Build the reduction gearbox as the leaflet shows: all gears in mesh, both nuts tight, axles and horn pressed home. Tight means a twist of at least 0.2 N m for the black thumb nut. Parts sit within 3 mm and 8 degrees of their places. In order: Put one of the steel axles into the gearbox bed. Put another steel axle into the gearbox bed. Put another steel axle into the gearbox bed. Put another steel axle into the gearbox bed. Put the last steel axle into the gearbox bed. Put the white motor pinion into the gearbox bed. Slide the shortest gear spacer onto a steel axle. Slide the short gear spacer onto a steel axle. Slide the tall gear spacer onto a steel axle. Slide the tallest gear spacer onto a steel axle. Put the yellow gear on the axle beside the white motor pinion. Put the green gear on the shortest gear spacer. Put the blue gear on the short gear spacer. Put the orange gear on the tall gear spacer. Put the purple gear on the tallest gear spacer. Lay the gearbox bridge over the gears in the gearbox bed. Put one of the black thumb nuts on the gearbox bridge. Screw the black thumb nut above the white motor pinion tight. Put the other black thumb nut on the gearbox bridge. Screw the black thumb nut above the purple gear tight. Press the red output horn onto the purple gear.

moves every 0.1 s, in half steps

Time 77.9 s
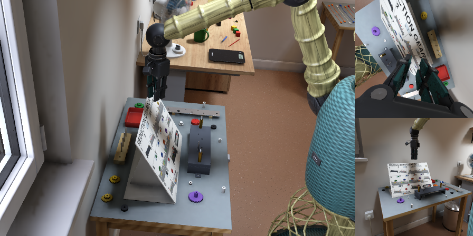C533 R490697596500600500426500567022e604595603

R398488495499442502500e418544541
R403512496499442502500e416552534
R413542495501448502500e415558530
R424568498501456502500e420560524
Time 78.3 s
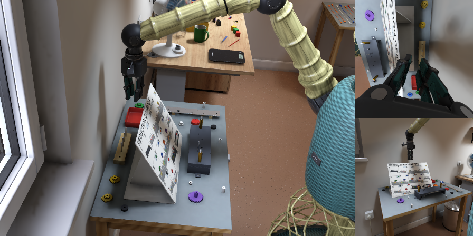C533 R470702595501600501405500532022e586606611

R441590497498466501500e430558517
R457600496498474501500
R468606497499480502500
R477610499499486502500
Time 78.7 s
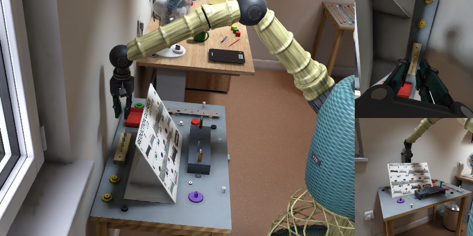C533 R461723595501600500401501514022e572619614

R485612500501490502500
R491608498501494502500
R495594497499496502500
R498578499
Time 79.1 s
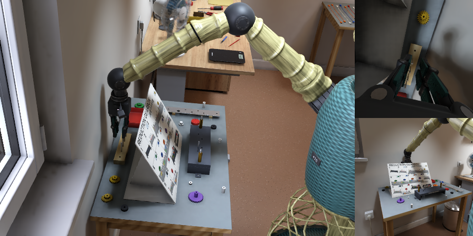C533 R459745595500600500400500510022e563629614

R500554500
R502532499
R504512499
R502502499
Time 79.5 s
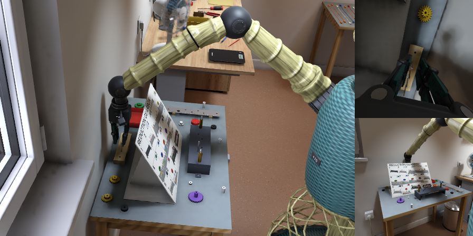C533 R459751595500600500400500510022e560632614

hold
hold
R500516500
R501532502
R499536502
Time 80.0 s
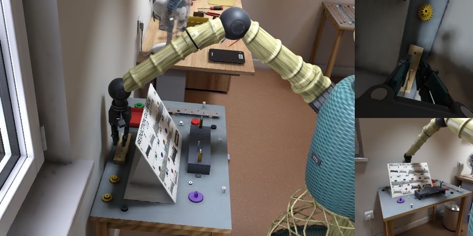C533 R459754595500600500400500510022e559634614

R501530502
R502526499
R501526498e491514490
R500524500
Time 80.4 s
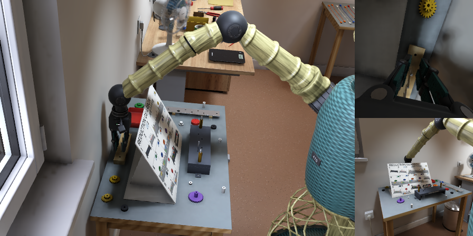C533 R459761596500600500400500510022e557637613

R500518500
R500508500500500500500
hold
hold
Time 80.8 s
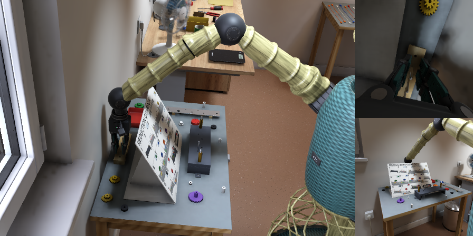C533 R459764596500600500400500509022e556638613

R502498499500500500478
hold
hold
hold
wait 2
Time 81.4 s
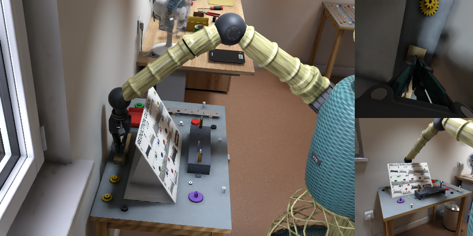C533 R459764596500600500400500509005e556638613

R500488500
R500472500
R499446498
R501424498
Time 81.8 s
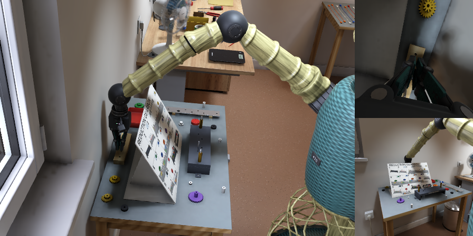C533 R459758596500600500400500510005e558635614

R502406499
R504396501
R506392500502504499500
R511392501501506498500
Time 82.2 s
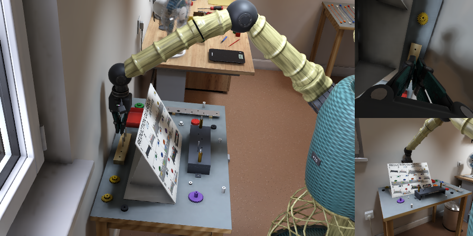C533 R460736596499600500401499511005e566625615

R515392500499506498500e539454497
R518394503500508500500e543454496
R524394503500512500500
R530398503499514498500
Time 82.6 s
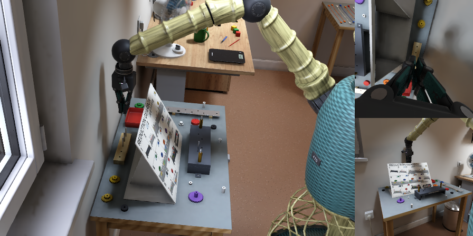C533 R464712596499600500402499517005e576614615

R543402504501520498500
R556412504502528499500
R570434504500534500500
R582458509499538498500
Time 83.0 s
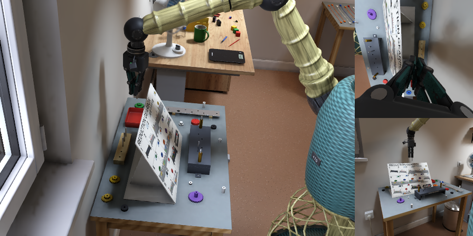C533 R476693597499600500407499537005e591603613

R591490510501542498500e579452470
R597518509501546498500e578458460
R596540507501546498500
R593554510501544498500
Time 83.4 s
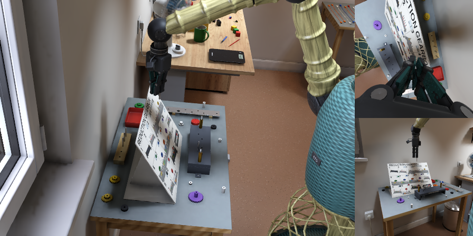C533 R496696599500600500425500566005e607593606

R585564512500540500500
R582570509500538500500
R578574508501536498500
R573578507501534498500e519500459
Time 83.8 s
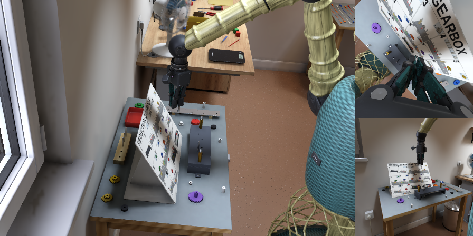C533 R515711601500600500447500585005e616590599

R569582506500534500500e513504459
R568584505500532500500
R564584506500530500500
R561586507500528500500
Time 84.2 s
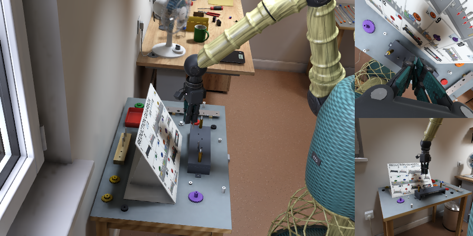C533 R528728602500600500467500594005e617591592

R552580505502524499500
R541568504502520499500
R526546503500512500500
R511524501
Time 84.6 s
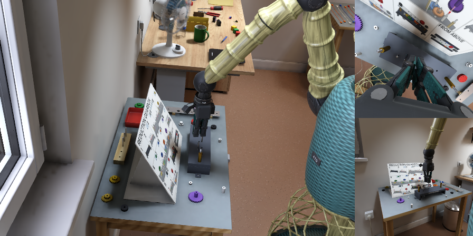C533 R538745603500600500484500599005e613594589

R504508501
hold
hold
hold
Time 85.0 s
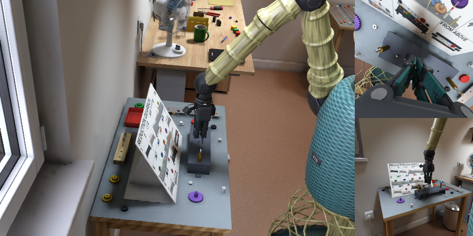C533 R539747603500600500484500599005e612594590

R500512500
R499522498
R499522498500502500500
R500516500
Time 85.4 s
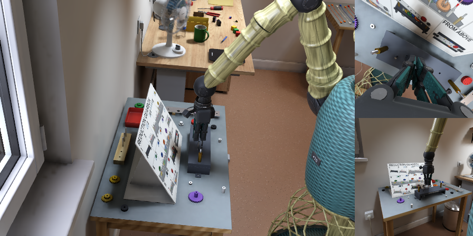C533 R538750603500600500485500599005e609596590

R501512502500508500500
R501508502500514500500
R501506502500516500500e496508480
R501504502500518500500
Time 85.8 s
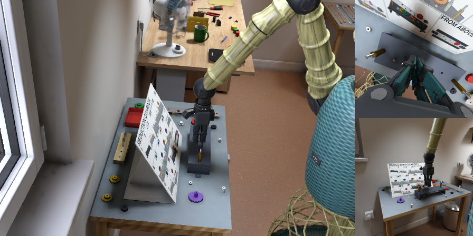C533 R539752603500600500494500600005e607597588

R501504502500520500500
R499504502500518500500
R501502502500510500500
R500500500
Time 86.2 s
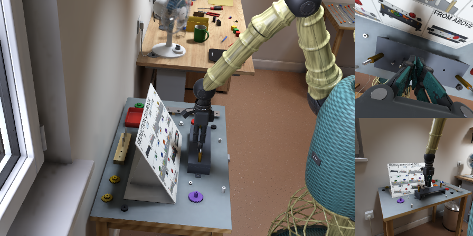C533 R539753604500600500506500600005e606598585

hold
hold
R500508500
R500514500
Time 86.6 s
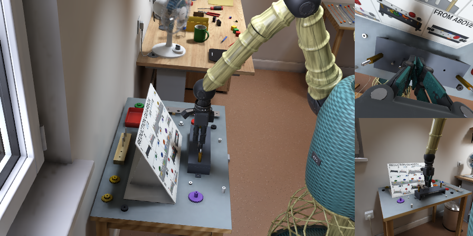C533 R539754604500600500506500600005e606599585

R500516500
R500512500
R502514499
R502518499
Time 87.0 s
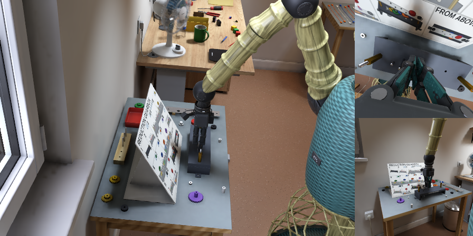C533 R539756604500600500506500600005e604599586

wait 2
R500510500
hold
R500508500
R500502500
R500496500
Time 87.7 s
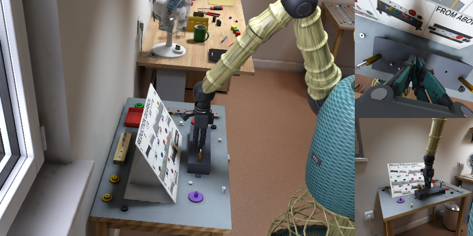C533 R539756604500600500506500600005e604599586

R500494500
hold
hold
R500494500500500500512
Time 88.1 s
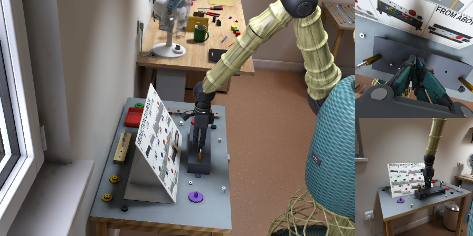C533 R539756604500600500506500600005e604599586

hold
hold
R500500500
hold
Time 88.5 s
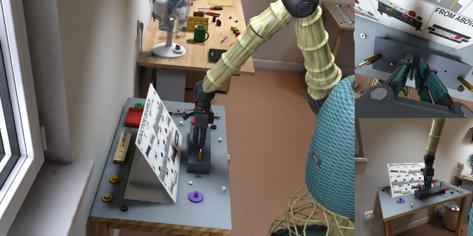C533 R539756604500600500506500600018e605599586

hold
hold
R500488500
R500474500
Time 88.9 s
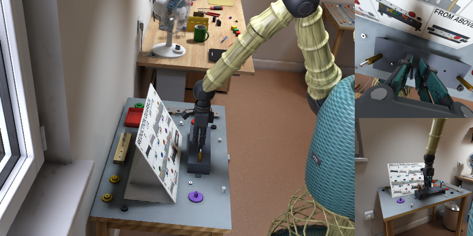C533 R538754604500600500506500600018e605599586

R500452500
R496434499500498500504
R479420498500488500500
R460414499499478498500e537484504
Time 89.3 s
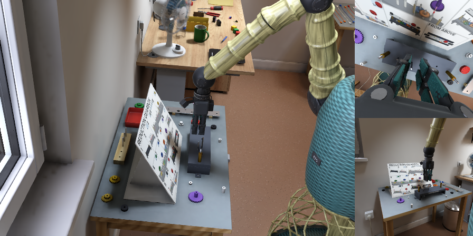C533 R535738604500600500500500600022e615594585

R446414500499470498500e521488515
R437416498500464500500
R431418500500462500500
R425420502500460500500
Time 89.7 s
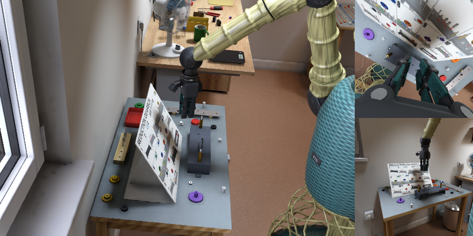C533 R521719604500600500473500596022e618591591

R420424499500458500500
R418428499500456500500
R414434499500452500500e459508546
R410440498500450500500e451514546
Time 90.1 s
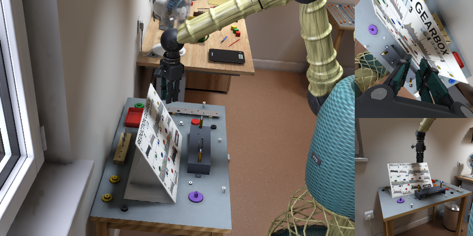C533 R506705604500600500446500584022e612592601

R405452497500446500500e440522551
R400462501498444501500e431530554
R398482500498444501500
R398506499499444502500
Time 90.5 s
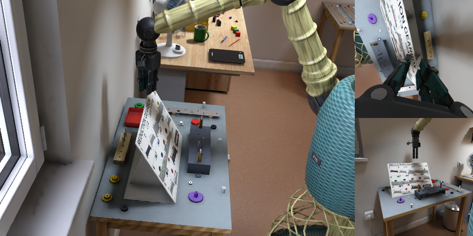C533 R485696604501600500416501555022e597598612

R406536499499448502500
R420562499499456502500
R437584498501464502500
R451598498501472502500
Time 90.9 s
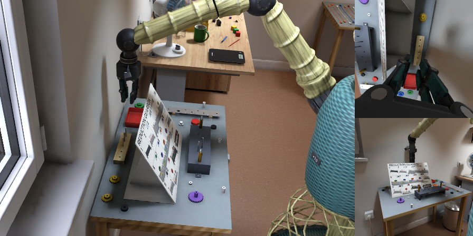C533 R467708604501600501403501524022e579611619

R464606498499480502500
R475608499498486501500
R483610499498490501500
R489610499501492502500e460546493
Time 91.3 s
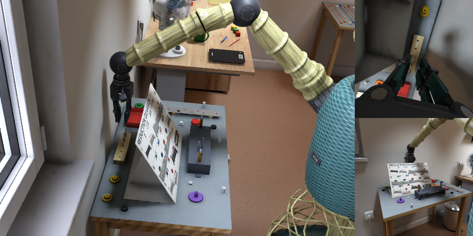C533 R460734604501600500401501511022e568623621

R496600499e468540491
R499584498501498502500e474534495
R500558500e480524498
R500534500e489514499
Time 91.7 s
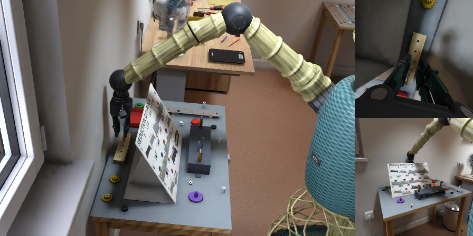C533 R459750604500600501400500510022e562630619

R502514499e494506500
R502504499e498502501
hold
hold
R500516500
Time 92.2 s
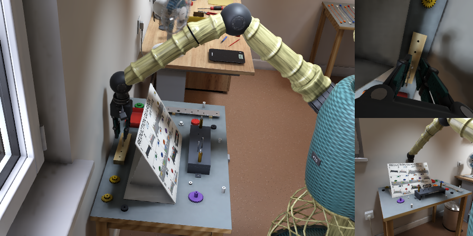C533 R459751604500600501400500510022e561631619

R500534500
R500538500
R500530500
R500526500498498501500
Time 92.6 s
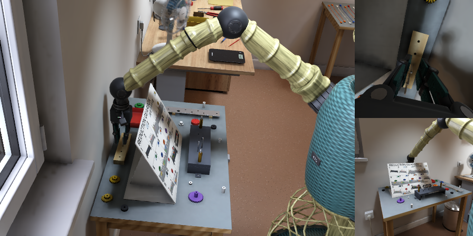C533 R459759605500600501400500510022e558635619

R500526500
R500524500500500500500
R502518499
hold
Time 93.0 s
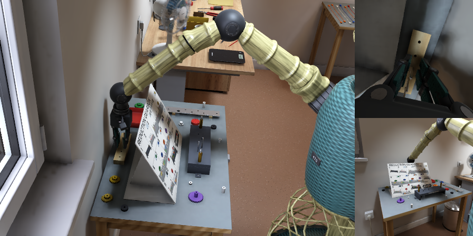C533 R459763605500600500400500509022e557637619

hold
R500500500500500500478
hold
hold
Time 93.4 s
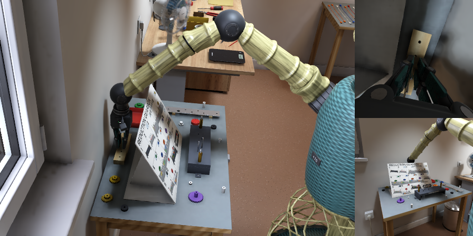C533 R459764605500600500400500509012e556637619

hold
hold
hold
R500488500
R500474500
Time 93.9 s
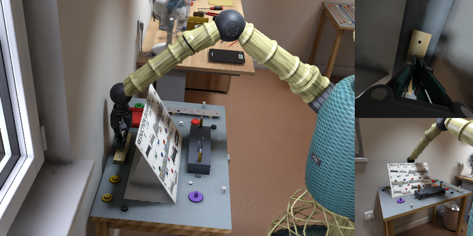C533 R459763605500600500400500509005e557637620

R502450499
R502430499
R502410499e530458497
R504398499500502500500
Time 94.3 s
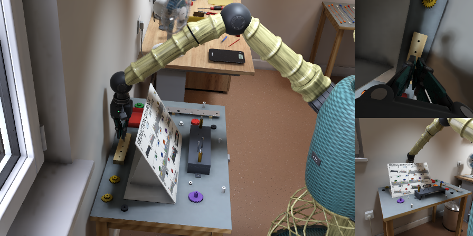C533 R460749605500600500400500509005e562630620

R506392498500504500500
R508390500499504498500
R511392501501506498500
R515394502502508499500
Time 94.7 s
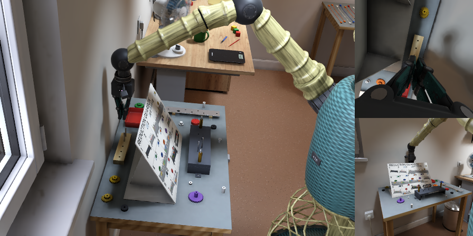C533 R461728605500600499401500512005e571620620

R521394500500512500500
R530394502499514498500
R541402504499520498500e555452490
R551410503500526500500
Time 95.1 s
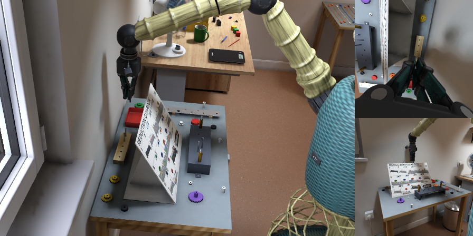C533 R468702605500600499403500524005e582609620

R564428504502532499500
R577454506501538498500
R586488508501544498500
R593514510501548498500
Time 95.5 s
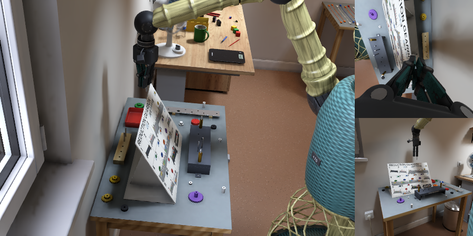C533 R484692607499600500414500551005e598597615

R594538507499548498500
R592556508499544498500e557474460
R584568508501542498500
R579572506502540499500
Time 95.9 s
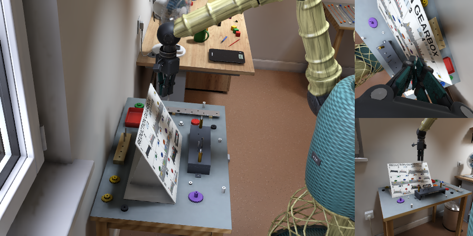C533 R504703608500600500436500577005e611591607

R575576507502538499500
R571580508500534500500
R566582505500532500500
R564584506499532498500
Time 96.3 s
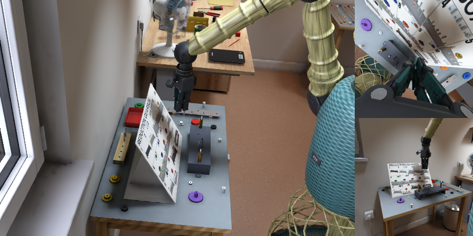C533 R520721609499600500459500591005e615591600

R562586506499532498500
R558588506502528499500e481514472
R549580504502522499500e478516475
R538566501500518500500e475514487
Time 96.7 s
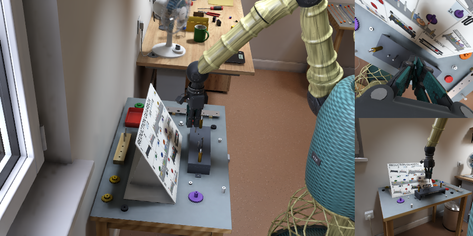C533 R532741610500600500480500598005e611594595

R521542502500512500500
R509520502
R502506499
hold
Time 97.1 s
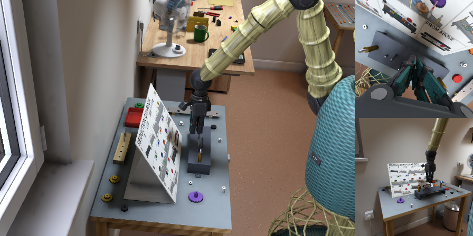C533 R535747611500600500485500599005e608595594

hold
R500510500
R500520500
R500522500
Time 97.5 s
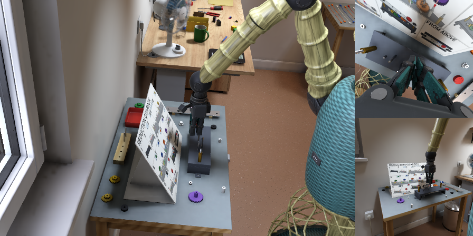C533 R535749611500600500485500599005e606596595

R500518500500502500500
R500510500500508500500
R501506502500514500500
R501506502500516500500
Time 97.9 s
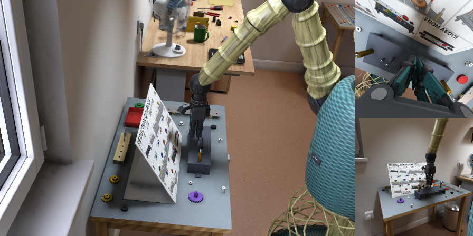C533 R535752611500600500492500600005e604597594

R501506502500518500500
R501506502500518500500
R501504502501518502500
R501502502
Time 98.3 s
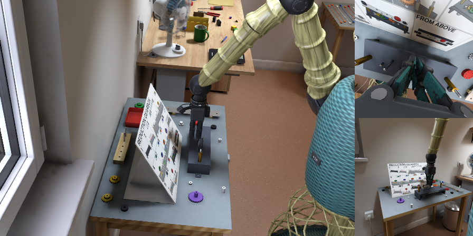C533 R535753612500600500504500600005e603598592

hold
hold
R500508500
R500514500
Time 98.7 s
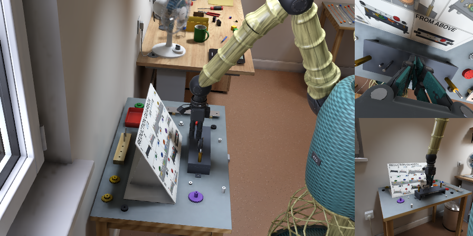C533 R535754612500600500505500600005e602599592

R500516500
R500512500
R500514500500500500500
R500516500
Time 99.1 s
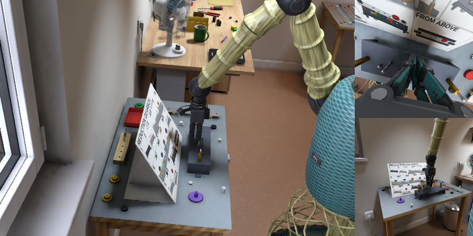C533 R535756612500600500505500600005e600600592

R500516500
hold
hold
hold
R500502500
